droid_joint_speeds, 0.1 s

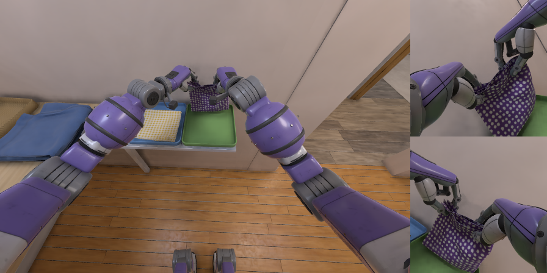R joints 57 17 -34 103 2 -59 36, 633 -50 967, 48 15 -86, 86 11 50, 0, tips 17 41 123, 24 57 125, 6 55 125, -10 43 56. L joints 63 28 -40 89 42 -28 6, 659 46 960, 49 -39 -78, -68 39 -62, 0, tips 16 -40 123, 24 -56 125, 7 -55 125, -10 -43 56. Torso joints 443. Base. Head 0 54. Camera 155 0 1316, 58 0 -81, 0 -100 0

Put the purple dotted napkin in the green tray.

[-0.01, -0.03, 0.00, -0.15, -0.03, 0.12, 0.01, 1.00, 0.000, 0.000, 0.000, 0.000, 0.000, 0.000, 0.000, 0.000, 0.000, 0.000, 0.000, 0.000, 0.12, 0.02, -0.20, -0.26, 0.30, 0.30, -0.27, 1.00, 0.000, 0.000, 0.000, 0.000, 0.000, 0.000, 0.000, 0.000, 0.000, 0.000, 0.000, 0.000, 0.000, 0.000, 0.000, 0.00, 0.00, 0.00]
